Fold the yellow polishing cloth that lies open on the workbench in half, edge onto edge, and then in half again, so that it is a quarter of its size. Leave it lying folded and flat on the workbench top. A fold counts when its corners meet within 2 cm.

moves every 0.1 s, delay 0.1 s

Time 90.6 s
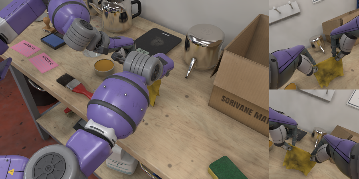C545 R514634398495594533564478573000t516538626i518552626m506545562r490543556e465608299 L497634413533594500435523428000t516462623i516446624m507455563r489457556e427588460

R489514487503499498500 L489514487503500498500
R490511488504499497500 L490512487503500497500
R491512488503500497500 L490511487503499497500
R490513487503500497500 L490511487504500497500
R490513487503500498500 L490512488504500497500
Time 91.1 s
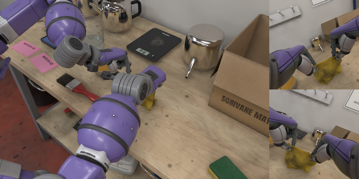C545 R509641392500593538563471572000t516538626i518552626m506545562r490543556e463614288 L491640407538592505436530429000t516462623i516446624m507455563r489457556e432590455

R490513488504500498500 L490513489503500498500
R490512489503500498500 L491513489503500498500
R490513489503500498500 L491513489503500498500
R490513489503500497500 L490513489504500497500e513503484
R490514489504500497500e493511482 L490514488504500497500
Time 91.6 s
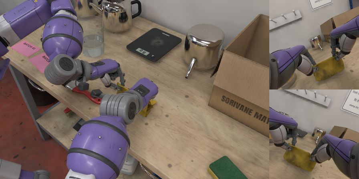C545 R504647386504590543562464570000t516538626i518552626m506545562r490543556e459620278 L486647401542590510438537431000t516462623i516446624m507455563r489457556e439592448

R490514489504500497500 L490514488504500497500e514500479
R490512489504499497500 L491513489504500497500e514496476
R490515489504499497500 L491514489504500497500
R491512490504500496500 L491512489504500496500e515499473
R492514491504500496500 L491514489504500497500e514494467
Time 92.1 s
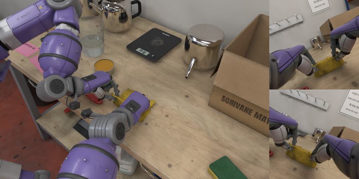C545 R499654381509586550559455567000t516538626i518552626m506545562r490543556e454627269 L482654396547586517440545434000t516462623i516446625m507455563r489457556e446593436

R493512492504500496500 L493512490504500497500e511490465
R494513492504500497500 L494512491504499497500e509492466
R495508493503500498500 L496508494503499497500e506494472
R496505495503500498500 L497506496503500498500e504495479
R497504497 L498504497
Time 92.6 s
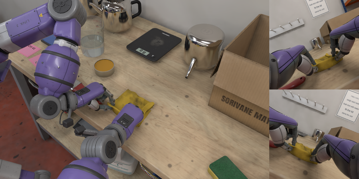C545 R496659377514582555556448564000t516538626i518552626m506545562r490543556e450634264 L479659392553582522443553437000t516462623i516446625m507455563r489457556e451589421

R498504499501500499500 L498503498501500500500e502499491
hold
R500500500
L500501500500500500500
hold
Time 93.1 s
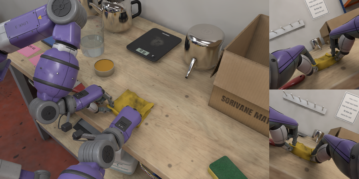C545 R495660376515581556556446563000t516538626i518552626m506545562r490543556e449635264 L478660391553582523444554438000t516462623i516446625m507455563r489457556e451588419

hold
R499501499
L499500499
R498501498 L498501498
R497501497 L497501497e500498494
R496501495 L496501496
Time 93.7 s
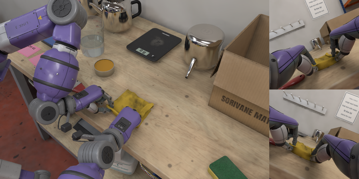C545 R495660376515581556556446563000t516538626i518552626m506545562r490543556e448636263 L478660390553581523444554438000t516462623i516446625m507455563r489457556e451589418

R496501495500500501500 L495501495e501498492
R496500495 L496501495499500501500
R496501496499500501500 L496501495e501498493
R496500496 L496500496
R497500496 L497500496
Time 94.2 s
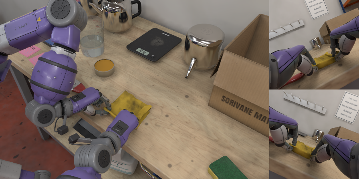C545 R493661373514582556556447564000t516538626i518552626m506545562r490543556e447635261 L475661388552582523443554438000t516462623i516446625m507455563r489457556e452588414

R498501497 L498501497
R499500498 Le500498496
R499500499
hold
hold
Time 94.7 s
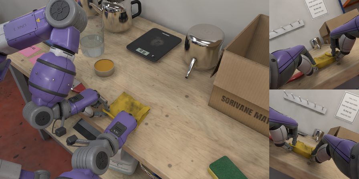C545 R492661372514582555556447564000t516538626i518552626m506545562r490543556e446635260 L475661387552582523443554438000t516462623i516446625m507455563r489457556e452587413

hold
L500500499
R500500500501500499500 L499499499
R499499499502500498500 L500499499501500499500e499497495
R499499498503500497500 L501499500
R499498498504500497500 L501499500502500499500
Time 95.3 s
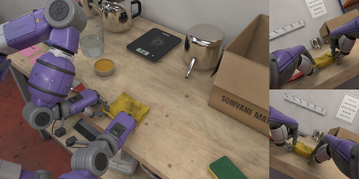C545 R492661372515581557555445563000t516538626i518552626m506545562r490543556e445636259 L475661387553582523443554438000t516462623i516446625m507455563r489457556e452587412

R499497499505500496500 L501498500
R498498499506500495500
R499498498506500495500 L501499499501500499500e500497495
R499498499507500495500 L501499499502500499500
R499498499507500495500 L501499500502500499500
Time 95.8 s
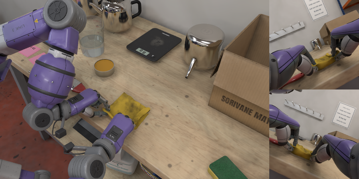C545 R491659371522573565550434556000t516538625i518552626m506545562r490543556e440643257 L475660387554580525444557440000t516462623i516446625m507455563r489457556e452586409

R498499499506500494500 L501499501502500500500
R498497498506500494500 L501498500502501499500e499496495
R498498498506500495500e487521502 L501498499
R498498498506500495500 L501499499501500499500
R499499499506500495500 L502499500501500500500
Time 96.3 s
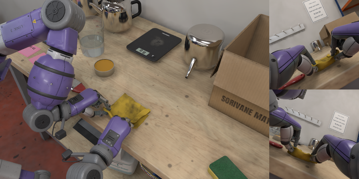C545 R490658371528563572543424549000t516538625i518552626m506545562r490543556e434653258 L476659387555579527445559442000t516462623i516446625m507455563r489457556e451585408

R499498499506500495500 L501499500502500500500
R499499499505500496500 L501499500502500499500e499497494
R499499499504500497500 L501499499502500499500
R500499499503500498500
L501499500501500499500
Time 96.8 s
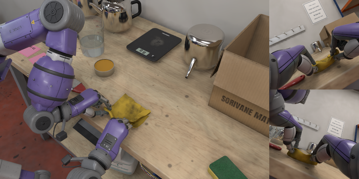C545 R490657371532555577538418543000t516538625i518553626m506545562r490543556e431658258 L477659386556577529445561443000t516462623i516446625m507455563r489457556e451584406

hold
hold
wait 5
L499500500500500501500
R499501500 L498500500
R499501499500499501500 L497501499501499502500
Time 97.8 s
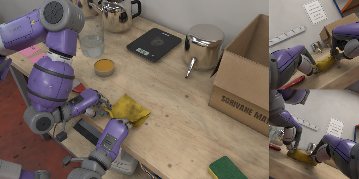C545 R490656370532554577538418542000t516538625i518553626m506545562r490543556e431658258 L476658387556577530445562444000t516462623i516446625m507455563r489457556e451584406

R499502498501498501500 L497501498501499503500e499498496
R499503497501498502500 L498501497501498505500
R498503498501497502500 L498501496501498506500
R498503498500497502500 L497501496501498506500
R499503497500497502500 L497502496501498506500
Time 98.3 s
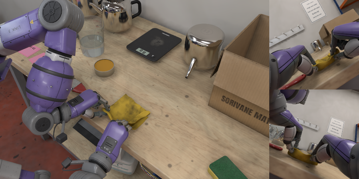C545 R489658370528554579538418543000t516538625i518553626m506545562r490543556e432655256 L475659385550580533442559443000t516462623i516446625m507455563r489457556e451584405

R499504497500497502500 L496502496501498505500
R498504497500498502500 L496503497501499504500
R498504497500498502500 L497503497501499504500
R498503498501498502500 L497503497501499504500
R499504498500498502500 L497503497501499503500
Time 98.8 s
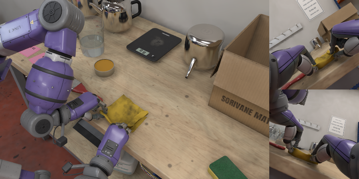C545 R488660368523555580539419544000t516538625i518552626m506545562r490543556e433651254 L473660384542584536439555443000t516462623i516446625m507455563r489457556e451584404

R499505498500498502500 L497504497501500503500
R500504498 L497504497501500503500
R499504498500499501500 L498503498
R499504499500499501500 L498503498500500501500
R499503499 L498503498
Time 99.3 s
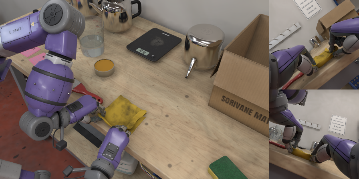C545 R488662367520555581540420545000t516538625i518552626m506545562r490543556e433649254 L471662383538585537437553443000t516462623i516446625m507455563r489457556e452586402

Re502495500
R500501500
hold
hold
hold
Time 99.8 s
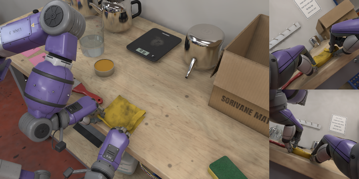C545 R488663367519555581540420545000t516538625i518552626m506545562r490543556e434648253 L471663382538585537437553443000t516462623i516446625m507455563r489457556e452586402

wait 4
L501500500
hold
hold
hold
Rt500513496i500488496m500500501r500500501 Lt500494498i501506498m500500501
R499500499t500502498i499499499m500499505r500498504 Lt500502500i500498500m500501505r501502504
Rt500491499i498514501m500498508r500497507 Lt500511501i499488501m499501510r501502507
Rt500486499i498518500m500500506r500499505 L499499500501500500500t499513501i498485501m499500506r500500507
R500500500t500487499i498519499m500500506r500499506 Lt500513501i499488501m500500503r500501506
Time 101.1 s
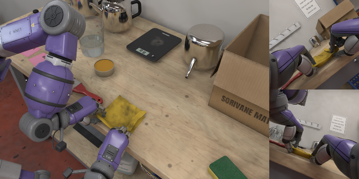C545 R487662367519555581540420545004t516534624i516561628m506543570r490541562e433648253 L471662382538585537437553443005t516467623i516436625m506456571r490459563e452586402

Rt499486500i499512498m500500502 Lt499512501m500500502
Rt499487501i500503499m500500502 L500502500t499512502m500500502
Rt499486502m500500502 Lt499513502m500500502
Rt499486502 L500502500t499514502m500500502
Rt499485502 Lt499515502
R500503500t499484502i500499500 L500502500500500501500t499515502
Lt499516502
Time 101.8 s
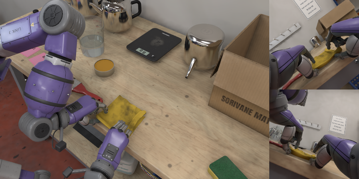C545 R487662367519555581540420545013t516529623i515570625m506543574r490540566e434647253 L471662382538585538437553444012t516471623i515430626m506456574r490460566e452586402

R500502500t498483502 L500501500t499517502
R501501500499500501500t499483502 L499501499t498517502
R501499500t499483502 L499500499499500501500t498517502
R502499500499500501500t499484502 L499500499
R501498500499500502500t498485502 L499499500499500501500t499515501
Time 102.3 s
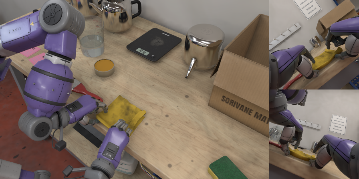C545 R488660367519556581540420545018t515523624i515570625m506543574r490540566e435646253 L471661382537585537437552443017t515476624i515430626m506456574r490460566e451585403

R501498499498500502500t498488501 L499499499499501502500t499514501
R499497498497500502500 L498497498498501502500t499511501
R497496496496501503500t499492500 L497495497496501502500t500501500
R495494495495501504500t499495500 L497492497495501502500t501490499
R495493494494501504500t499499500 L497491496495501502500t501488499
